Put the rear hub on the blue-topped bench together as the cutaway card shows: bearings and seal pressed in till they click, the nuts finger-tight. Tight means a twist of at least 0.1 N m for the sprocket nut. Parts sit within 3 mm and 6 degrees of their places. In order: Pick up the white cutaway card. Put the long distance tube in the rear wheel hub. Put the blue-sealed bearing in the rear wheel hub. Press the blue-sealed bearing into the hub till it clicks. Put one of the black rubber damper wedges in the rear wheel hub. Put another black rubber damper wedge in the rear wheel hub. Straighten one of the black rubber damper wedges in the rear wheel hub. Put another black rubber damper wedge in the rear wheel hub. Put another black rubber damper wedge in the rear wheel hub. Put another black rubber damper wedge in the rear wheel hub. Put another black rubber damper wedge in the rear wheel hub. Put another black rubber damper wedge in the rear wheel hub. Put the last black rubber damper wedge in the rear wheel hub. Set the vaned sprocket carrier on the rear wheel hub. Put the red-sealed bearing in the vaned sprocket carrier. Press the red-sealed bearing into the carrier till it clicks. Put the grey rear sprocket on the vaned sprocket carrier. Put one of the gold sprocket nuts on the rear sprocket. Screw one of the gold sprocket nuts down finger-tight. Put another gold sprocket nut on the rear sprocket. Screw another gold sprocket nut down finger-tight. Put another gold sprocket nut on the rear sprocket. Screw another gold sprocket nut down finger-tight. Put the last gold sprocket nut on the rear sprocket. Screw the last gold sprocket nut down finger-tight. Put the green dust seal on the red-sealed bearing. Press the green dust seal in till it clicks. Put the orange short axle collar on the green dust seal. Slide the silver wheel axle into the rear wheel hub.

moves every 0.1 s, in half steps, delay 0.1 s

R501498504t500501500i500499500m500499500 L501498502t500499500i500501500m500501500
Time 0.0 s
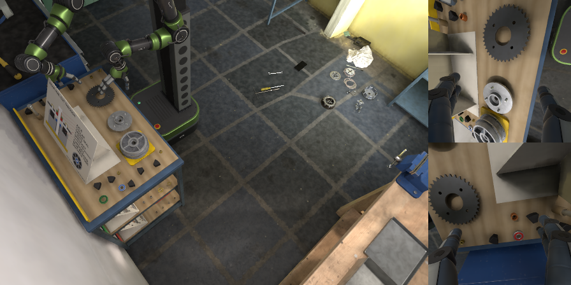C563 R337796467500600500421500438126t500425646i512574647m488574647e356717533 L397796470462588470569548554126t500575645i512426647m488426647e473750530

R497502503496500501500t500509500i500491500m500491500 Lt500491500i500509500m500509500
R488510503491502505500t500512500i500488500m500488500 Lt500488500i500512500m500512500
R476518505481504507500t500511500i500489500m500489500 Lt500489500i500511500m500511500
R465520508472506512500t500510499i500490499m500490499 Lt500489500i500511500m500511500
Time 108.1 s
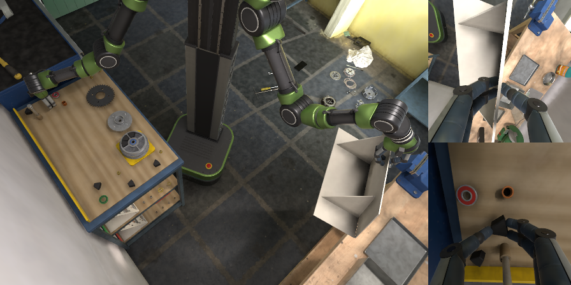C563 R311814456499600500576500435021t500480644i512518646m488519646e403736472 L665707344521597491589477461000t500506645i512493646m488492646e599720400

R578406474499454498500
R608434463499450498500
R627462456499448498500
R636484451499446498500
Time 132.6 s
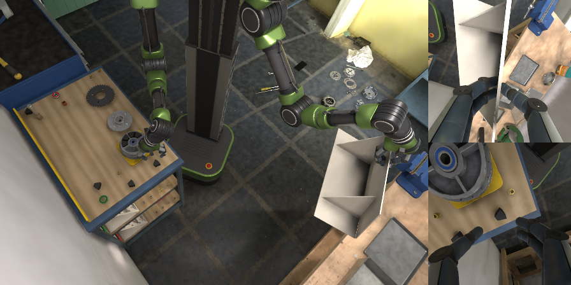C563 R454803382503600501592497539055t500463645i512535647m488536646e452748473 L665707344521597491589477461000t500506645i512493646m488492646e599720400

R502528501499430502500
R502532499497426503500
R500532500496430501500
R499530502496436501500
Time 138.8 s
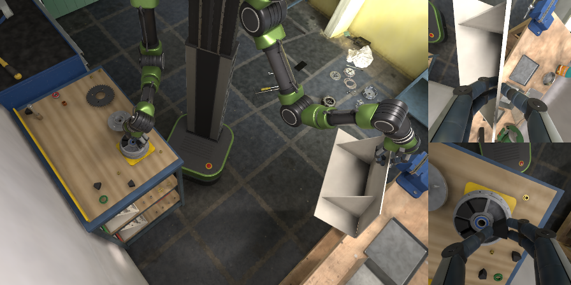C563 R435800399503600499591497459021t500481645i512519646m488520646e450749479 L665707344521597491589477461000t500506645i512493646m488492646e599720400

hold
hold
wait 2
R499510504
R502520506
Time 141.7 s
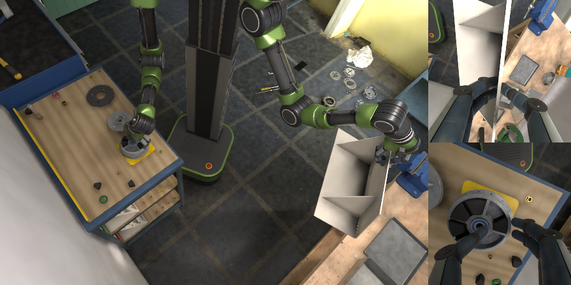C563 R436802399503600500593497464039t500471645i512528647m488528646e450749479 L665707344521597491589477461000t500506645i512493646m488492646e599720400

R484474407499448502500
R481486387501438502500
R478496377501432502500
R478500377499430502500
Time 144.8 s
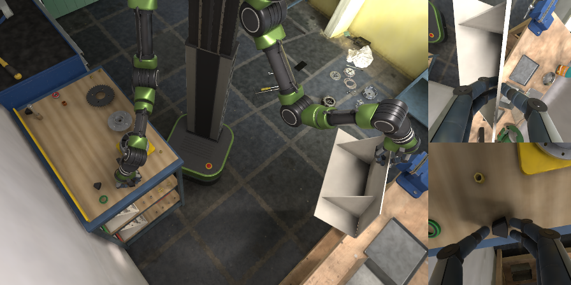C563 R428822355500600500582500557033t500474645i512525647m488524647e447740448 L665707344521597491589477461000t500506645i512493646m488492646e599720400

Rt500505500i500495500m500495500
Rt500505500i500495500m500495500
Rt500501500i500494500m500499500
Rt500504499i500496499m500496499
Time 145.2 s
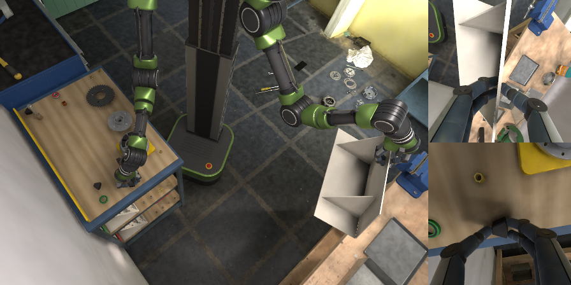C563 R428821355500600500582500557024t500479646i512520647m488520647e447740448 L665707344521597491589477461000t500506645i512493646m488492646e599720400

Rt500509496i500493497m500492497
R499500502t500514494i500491496m500489496
Rt500513495
Rt500513496i500490497
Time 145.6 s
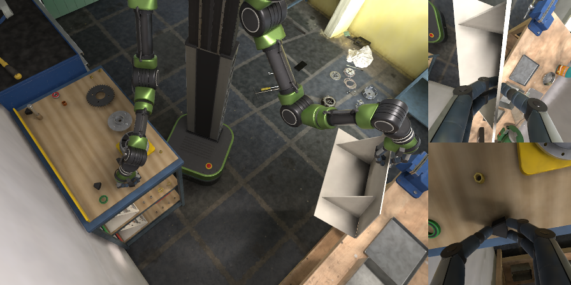C563 R428822355500600500582500557021t500480645i512519647m488519647e447740448 L665707344521597491589477461000t500506645i512493646m488492646e599720400

Rt500512496
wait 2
R499480502
R499456504500502500500
R501424510499506498500
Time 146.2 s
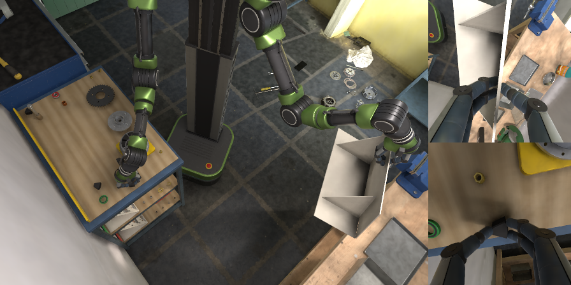C563 R428821354500600500582500557021t500481645i512519647m488519647e447741448 L665707344521597491589477461000t500506645i512493646m488492646e599720400

R503402524499510498500
R506396557499514498500
R511406592502516499500
R516436624502518499500
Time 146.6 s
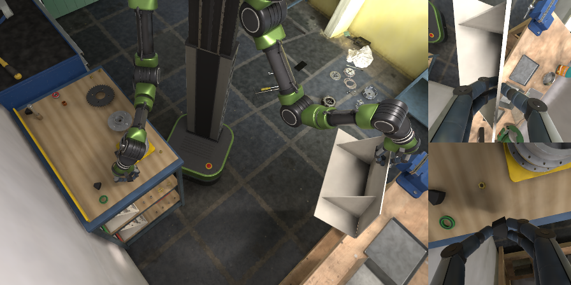C563 R429804360501600499586500552021t500481645i512519647m488519647e448745459 L665707344521597491589477461000t500506645i512493646m488492646e599720400

R519464642503518497500
R519488650503520497500
R519496650503518497500
R519500640502516499500
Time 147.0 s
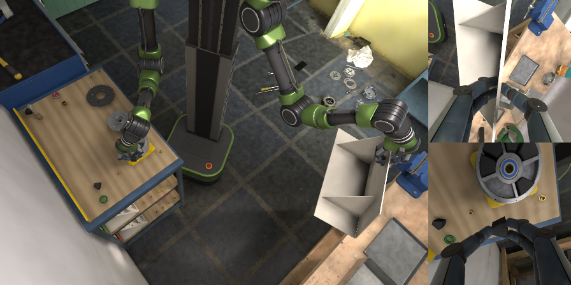C563 R432797381502600500590499543021t500481645i512519647m488519647e449749475 L665707344521597491589477461000t500506645i512493646m488492646e599720400

R517502626502514499500
R512508594502512499500
R507514562
R504512530
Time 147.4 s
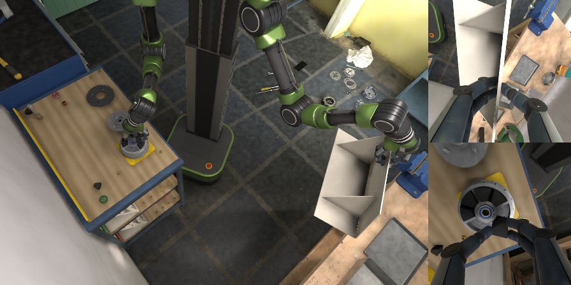C563 R435797403502600500594498535021t500481645i512519647m488519647e450749495 L665707344521597491589477461000t500506645i512493646m488492646e599720400

R499508513
hold
hold
hold
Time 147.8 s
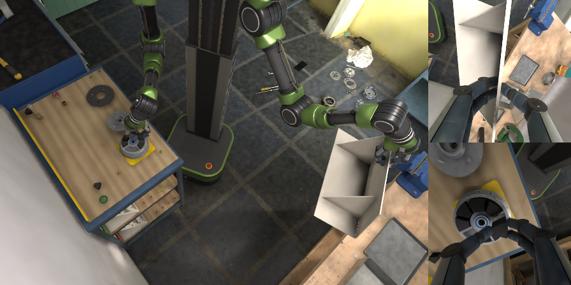C563 R436799406502600501594498534021t500481645i512519647m488519647e449749498 L665707344521597491589477461000t500506645i512493646m488492646e599720400

hold
hold
hold
hold
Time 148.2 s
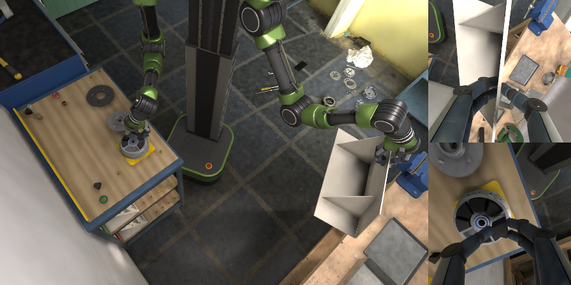C563 R436799407502600501594498534021t500481645i512519647m488519647e449749499 L665707344521597491589477461000t500506645i512493646m488492646e599720400

R501510502
R500522500
R500528500
R499524502
R499520504
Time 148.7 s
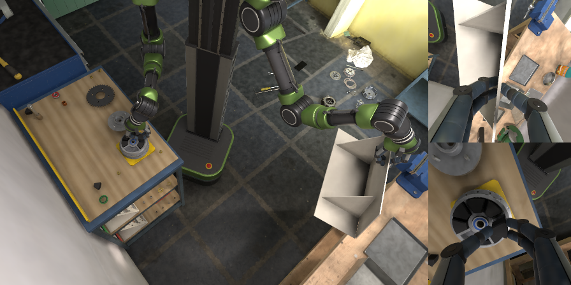C563 R436803406502600501594498534021t500481645i512519647m488519647e449749498 L665707344521597491589477461000t500506645i512493646m488492646e599720400

R497516505
R497512505
hold
hold
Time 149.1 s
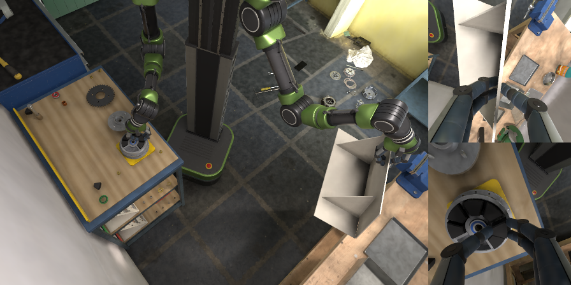C563 R436806407502600501594498534021t500481645i512519647m488519647e449749499 L665707344521597491589477461000t500506645i512493646m488492646e599720400

hold
Rt500509497i500492497m500492497
Rt500503499i500497499m500497499
Rt500499500i500501500m500501500
Rt500498500i500502500m500502500
Rt500497500i500503500m500503500
Rt500496500i500504500m500504500
